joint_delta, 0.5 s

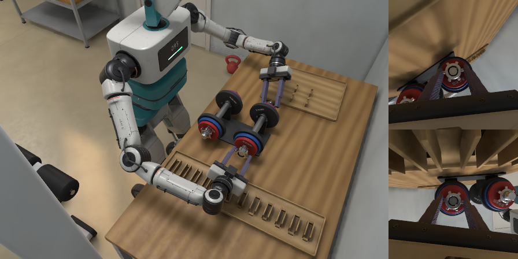R joints 50 38 -37 55 126 -92 104, 538 -173 86, -7 96 -25, -98 -1 22, 55. L joints 35 42 -26 95 -81 67 -84, 534 124 87, 25 -85 -47, 88 0 47, 55. Torso joints 331. Base. Camera 737 -811 988, -35 55 -76, 86 52 -1

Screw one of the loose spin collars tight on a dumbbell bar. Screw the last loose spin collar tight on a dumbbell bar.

R546466470407509439622490 L410508546561482403355490 B500500500
